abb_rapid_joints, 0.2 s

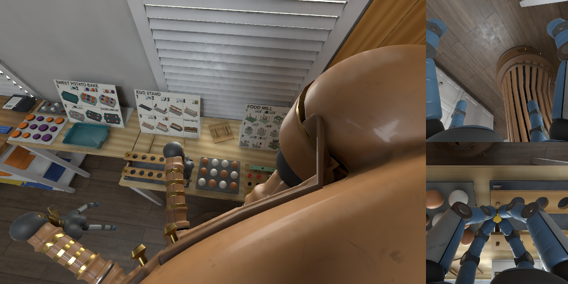R joints 75 -48 -62 119 -41 -91 -29, 423 -71 122, 0 0 -100, 100 6 0, 15, tips 0 -16 178, 17 -1 178, 0 18 178, -17 0 178. L joints -3 -6 27 119 3 -113 127, 435 418 131, 0 0 -100, 86 -50 0, 195, tips 0 110 179, 110 0 179, 0 -110 179, -110 0 179. Torso joints 562. Base. Camera 89 -34 990, 42 -28 -86, -56 -83 0
T_ROB_R: MoveAbsJ [75.3,-47.9,-61.9,119.5,-40.5,-91.3,-28.7], vmax, fine, tool0;
T_ROB_R: g_MoveTo 14.6;
T_ROB_R: Set_thumb [0.0,-16.1,178.0];
T_ROB_R: Set_index [17.0,-0.7,178.2];
T_ROB_R: Set_middle [-0.3,18.1,178.3];
T_ROB_R: Set_ring [-17.0,-0.3,177.9];
T_ROB_L: MoveAbsJ [-2.7,-6.2,27.0,118.6,3.2,-113.1,126.9], vmax, fine, tool0;
T_ROB_L: g_MoveTo 195.4;
T_ROB_L: Set_thumb [0.0,109.8,178.8];
T_ROB_L: Set_index [109.8,0.0,178.8];
T_ROB_L: Set_middle [0.0,-109.8,178.8];
T_ROB_L: Set_ring [-109.8,0.0,178.8];
Set_torso [562.2];
Set_base [0.0,0.0,0.0];

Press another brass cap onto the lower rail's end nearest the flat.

T_ROB_R: MoveAbsJ [75.0,-47.6,-61.2,118.4,-39.9,-90.3,-28.3], vmax, fine, tool0;
T_ROB_R: g_MoveTo 0.0;
T_ROB_R: Set_thumb [0.0,-9.3,174.7];
T_ROB_R: Set_index [6.0,0.1,172.7];
T_ROB_R: Set_middle [-0.3,5.6,171.8];
T_ROB_R: Set_ring [-6.5,1.0,172.4];
